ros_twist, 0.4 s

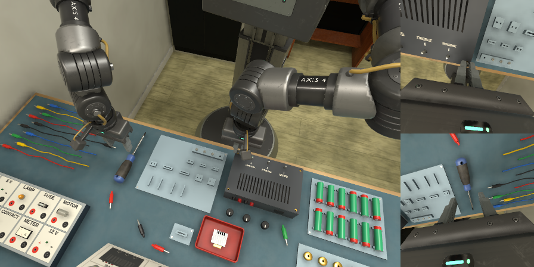R 614 -185 119, 0 0 -100, 20 -98 0, 51. L 436 129 88, 0 0 -100, 20 -98 0, 8. Base. Camera 777 200 719, -45 -28 -85, -50 86 -2

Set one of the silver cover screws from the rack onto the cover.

right_twist: {linear: {x: 0.000, y: 0.000, z: 0.000}, angular: {x: 0.00, y: 0.00, z: 0.00}}
right_gripper: {position: 0.051}
left_twist: {linear: {x: 0.001, y: 0.000, z: -0.010}, angular: {x: 0.00, y: 0.00, z: 0.00}}
left_gripper: {position: 0.005}
cmd_vel: {linear: {x: 0.000, y: 0.000}, angular: {z: 0.000}}
